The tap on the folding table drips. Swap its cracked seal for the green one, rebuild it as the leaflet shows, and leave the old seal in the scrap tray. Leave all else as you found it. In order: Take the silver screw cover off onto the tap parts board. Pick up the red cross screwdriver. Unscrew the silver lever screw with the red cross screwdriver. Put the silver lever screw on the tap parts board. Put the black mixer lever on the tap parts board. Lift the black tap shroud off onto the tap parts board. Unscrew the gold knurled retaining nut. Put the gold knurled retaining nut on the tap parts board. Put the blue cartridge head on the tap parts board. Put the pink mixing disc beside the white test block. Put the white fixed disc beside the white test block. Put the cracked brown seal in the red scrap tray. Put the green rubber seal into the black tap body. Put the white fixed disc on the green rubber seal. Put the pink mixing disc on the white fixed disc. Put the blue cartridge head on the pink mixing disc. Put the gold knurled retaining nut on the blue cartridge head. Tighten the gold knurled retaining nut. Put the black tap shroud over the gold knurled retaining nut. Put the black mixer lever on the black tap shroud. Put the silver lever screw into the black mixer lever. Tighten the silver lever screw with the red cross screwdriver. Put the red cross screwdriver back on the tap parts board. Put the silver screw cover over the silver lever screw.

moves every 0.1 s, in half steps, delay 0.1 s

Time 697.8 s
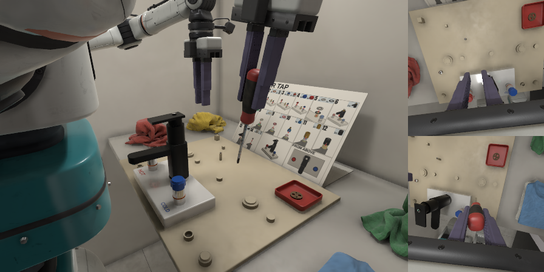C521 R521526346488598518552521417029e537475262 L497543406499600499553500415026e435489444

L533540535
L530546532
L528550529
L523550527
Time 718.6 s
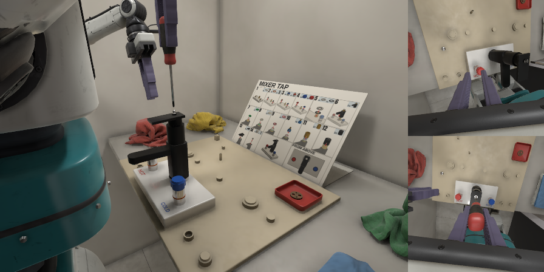C521 R479500381499600501553501415029e508450314 L457539416517594471551467420024e376497449

R500500500
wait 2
R500500500
R500502500
R500504500
hold
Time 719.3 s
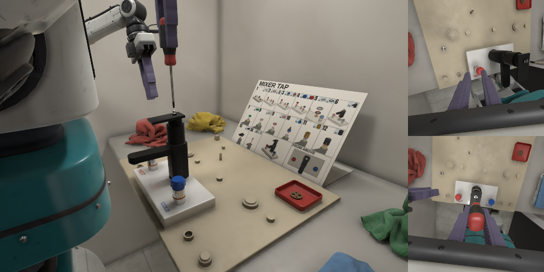C521 R479501381499600500553501415029e508450314 L457539416517594471551467421024e376497449

R500502500
R500504500
R500504500
R500502500
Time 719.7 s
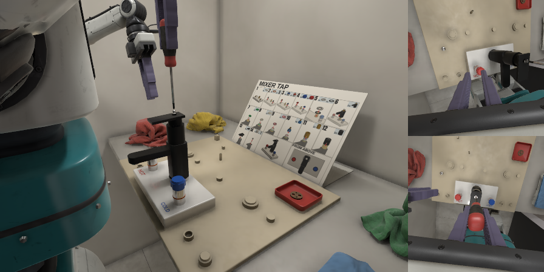C521 R479502381499600500553501415029e508451314 L457539416517594471551467421024e376497449

R500502500
R500504500
R500504500
hold
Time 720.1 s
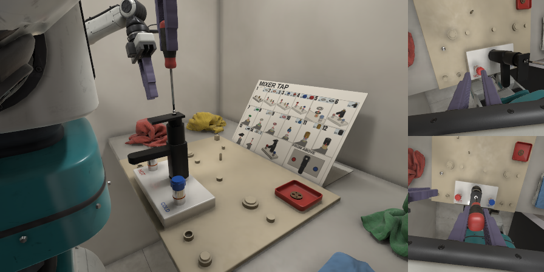C521 R479503381499600500553501415029e509451314 L457539416517594471551467421024e376497449

R500502500
R500504500
hold
R499504499
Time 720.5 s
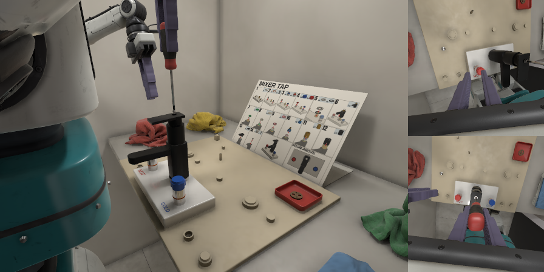C521 R479503382499600501553501415029e509451314 L457539416517594471551467420024e376497449

R501500501
hold
R500500500
hold
hold
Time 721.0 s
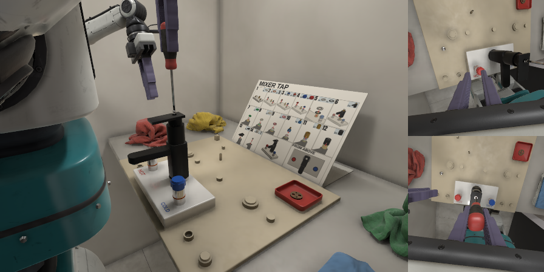C521 R479503382499600500553501415029e509451314 L457539416517594471551467421024e376497449

R500498500
R501496501499500501500
R501496501
R501496501499500501500
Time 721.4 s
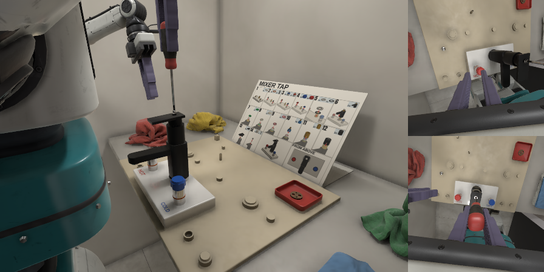C521 R480503382499600500553501415029e509451315 L457539416517594471551467421024e376497449

R501496501
hold
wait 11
R497498500
hold
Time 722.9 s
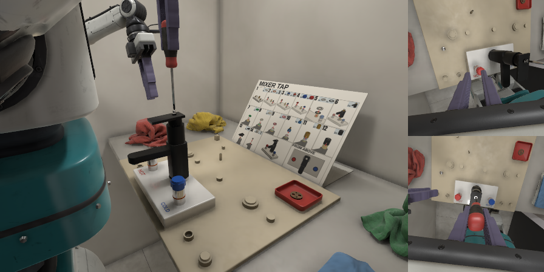C521 R480502382498600499553500415029e508451315 L457539416517594471551467421024e376497449

R500500500
hold
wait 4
R500502500
R500504500
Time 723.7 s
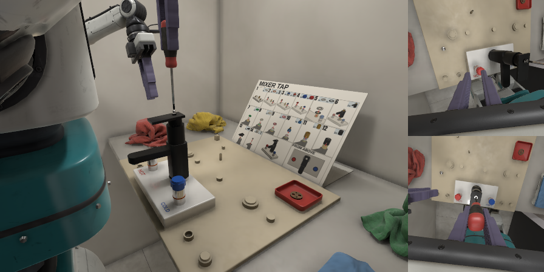C521 R480502382498600499553500415029e508451315 L457539416517594471551467421024e376497449

R500506500
R500506500
R500504500
R500506500
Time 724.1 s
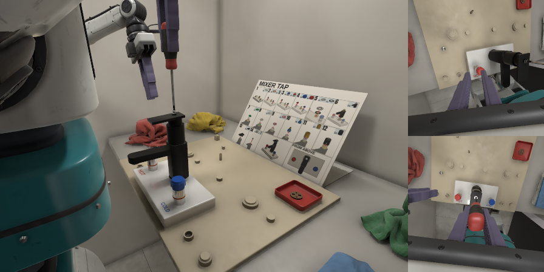C521 R480503382498600500553500415029e509452315 L457539416517594471551467420024e376497449

hold
R500500500
hold
hold
R500500500
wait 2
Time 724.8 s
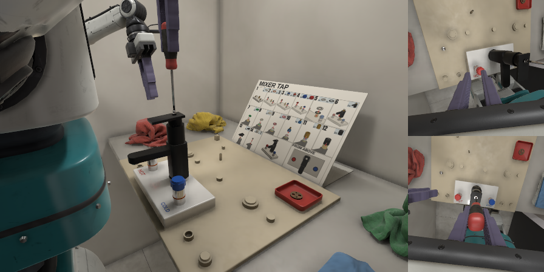C521 R480503382498600500553500415029e509452315 L457539416517594471551467421024e376497449

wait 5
R500502500
hold
R500504500
R500504500500504500500
R500504500500510500500
R500504500500514500500
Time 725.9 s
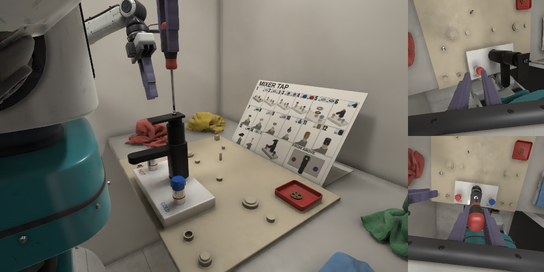C521 R480503382498600500551501414029e509452315 L457539416517594471551467420024e376497449

R500504500500516500500
R500504500500516500500
R500504500500516500500
R500502500500516500500
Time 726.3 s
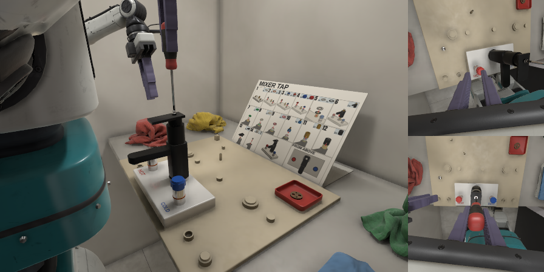C521 R480503382499600500541501409029e508451315 L457539416517594471551467420024e376497449

R500504500500516500500
R500504500500516500500
R500504500500516500500
R501504501499516501500
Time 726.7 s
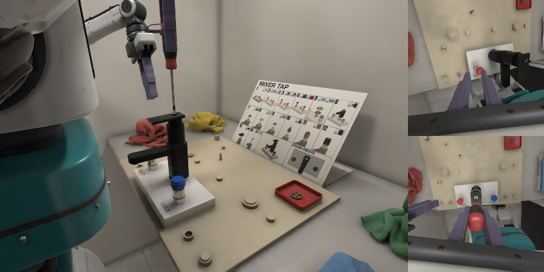C521 R479503382499600500529501404029e508450314 L457539416517594471551467420024e376497449

R501504501499516501500
R500504500500516500500
R500504500500516500500
R500502500500516500500
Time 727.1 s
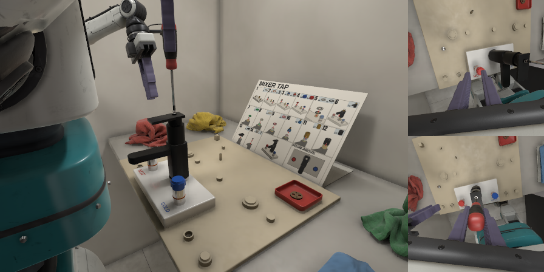C521 R479503382498600500517500401029e508450314 L457539416517594471551467420024e376497449

R500504500500516500500
R500504500500516500500
R500504500500516500500
R500504500500516500500
